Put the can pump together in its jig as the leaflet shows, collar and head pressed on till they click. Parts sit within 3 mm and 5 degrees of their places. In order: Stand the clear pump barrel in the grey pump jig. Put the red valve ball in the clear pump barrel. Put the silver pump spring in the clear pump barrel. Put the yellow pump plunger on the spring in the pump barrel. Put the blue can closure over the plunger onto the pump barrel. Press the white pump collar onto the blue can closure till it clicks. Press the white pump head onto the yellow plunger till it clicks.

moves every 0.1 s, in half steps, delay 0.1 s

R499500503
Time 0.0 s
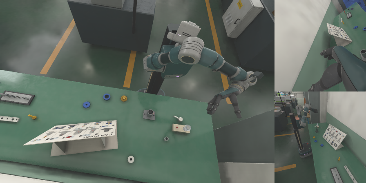C561 R610636298486521403402509517096t515488623i521606624m504606625r487607622l472604602e569608362

Rm500498500
Ri498500500m500481499r500489501l500498501
Ri496500500m500456485r500458494l502476507
Ri495500500m502444462r502436467l506446496
Rm502458456r503448447l507438468
Ri498500500m502481468r502475456l504461454
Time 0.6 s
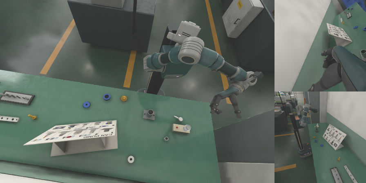C561 R610636298486521403402509517073t515488623i516605624m505548592r489543592l477551599e569608362

Rl502488462
Rm500499494l500500484
Rm500500495r500501495l501500495
R501494502
R501482502e502484499
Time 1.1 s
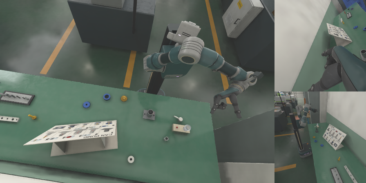C561 R610635298486521403402509517072t515488623i516605624m506543574r490540567l479538560e569608362

R499466503l500501499e502466499
R499452503e500454500
R499442503e498454501
R501444502e498456501
R499452503e500456500
